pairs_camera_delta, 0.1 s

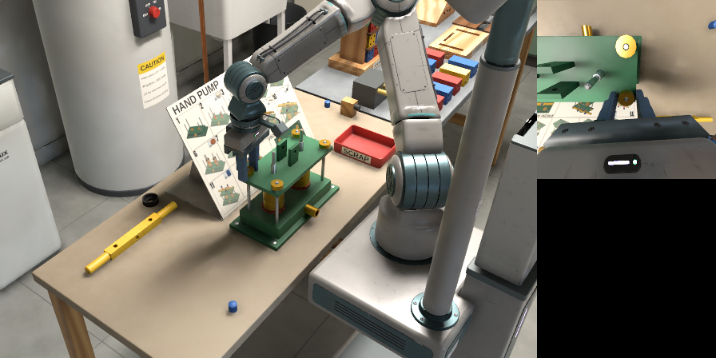R -45 -18 1335, 0 79 62, -52 53 -67, 34. Base. Camera 965, 0 -79 -61

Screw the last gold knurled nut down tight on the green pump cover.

position x=+0 y=+0 z=+0 rotation rx=+0.0 ry=+0.4 rz=+0.3 grip=-7 | base forward=+0 left=+0 turn_left=+0.0
